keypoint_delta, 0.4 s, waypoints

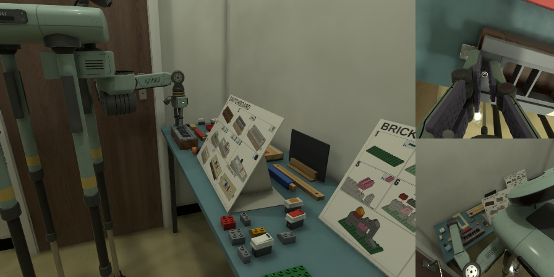R -155 357 1327, 0 100 0, 55 0 -83, 8. Base. Camera 1184, 0 32 95, 100 1 0

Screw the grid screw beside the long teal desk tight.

R497502503475499490525499508 B500500500
